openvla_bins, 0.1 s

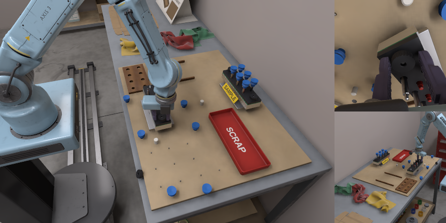R -3 18 794, 2 68 73, -100 -2 4, 36. Base. Camera 683, -2 -68 -73

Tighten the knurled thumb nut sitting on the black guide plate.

127 126 130 127 99 98 126 128 128 128
